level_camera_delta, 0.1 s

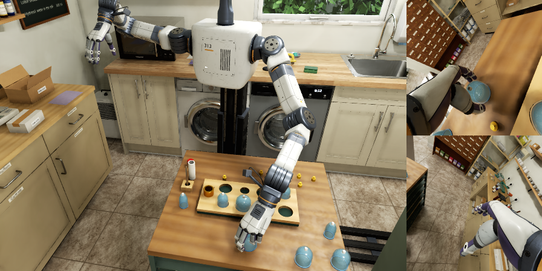R -427 385 1196, 0 100 0, -42 0 -91, 96, tips 15 -12 123, 21 106 124, 4 106 125, -13 107 122, -28 104 102. L 131 783 580, 0 100 0, 70 0 72, 69, tips 15 -5 125, 24 -88 126, 6 -89 126, -10 -40 66, -21 -39 59. Base. Camera 818, -1 55 83, 100 2 0

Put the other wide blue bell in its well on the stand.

R500500500t500500500 L501503501500500500479t500489500i499510500m500512500r500499499l500500500 B500500500
